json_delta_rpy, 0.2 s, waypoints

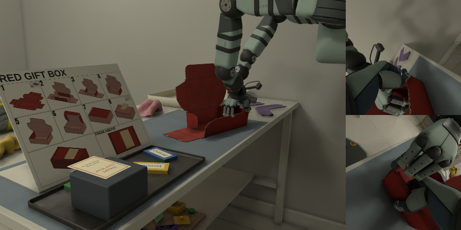R 457 -117 800, -1 -17 -98, 5 98 -17, 22, tips 13 22 105, 18 57 106, 4 56 106, -10 55 102. L 409 -99 838, 13 -29 -95, 3 96 -29, 0, tips 29 -55 85, 17 -35 54, 5 -34 54, -9 -32 49. Base. Camera -48 1101 1123, 54 -81 -23, -83 -56 1

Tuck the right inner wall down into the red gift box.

{"right": {"position": {"x": 0.5, "y": 0.4, "z": -1.6}, "grip": 0.12, "thumb": {"thumb_x": 1.0, "thumb_y": 13.0, "thumb_z": -4.0}, "index": {"index_x": 0.0, "index_y": -6.0, "index_z": -2.0}, "middle": {"middle_x": 0.0, "middle_y": -4.0, "middle_z": -2.0}, "ring": {"ring_x": 0.0, "ring_y": -3.5, "ring_z": 0.0}}, "left": {"position": {"x": -0.1, "y": 0.0, "z": -0.4}, "thumb": {"thumb_x": 0.1, "thumb_y": 0.1, "thumb_z": -0.5}, "index": {"index_x": 0.0, "index_y": 0.1, "index_z": -0.1}, "middle": {"middle_x": -0.5, "middle_y": 0.5, "middle_z": 0.2}, "ring": {"ring_x": 0.0, "ring_y": 0.0, "ring_z": 0.7}}, "base": {"forward": -0.1, "left": 0.0, "turn_left": 0.0}}
